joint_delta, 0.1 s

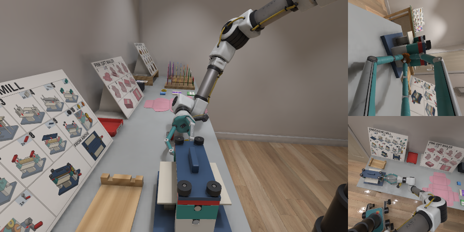R joints 28 66 -89 76 13 60 69, 433 -260 63, 33 92 -21, 69 -9 72, 22, tips 0 -17 198, 16 10 198, -16 6 198. Torso joints 466. Base. Camera 633 127 364, -35 -86 -38, -93 35 5

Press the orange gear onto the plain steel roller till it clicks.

R500500499496500504500485t500503498i493495497m508499497 B500500500
